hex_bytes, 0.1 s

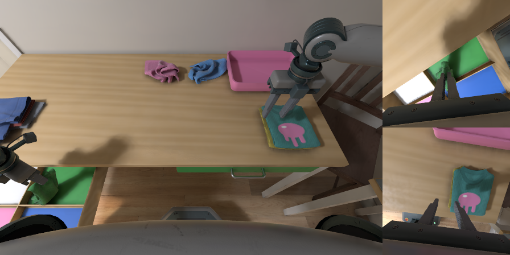R 288 463 358, 0 100 0, 100 0 0, 50. L -539 609 171, -14 99 0, 89 13 -43, 8. Base. Head 0 57. Camera 1362, 0 84 54, 100 0 0

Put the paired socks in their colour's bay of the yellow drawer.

8008008008008008009C482183E8248217EC805F20800800800800800
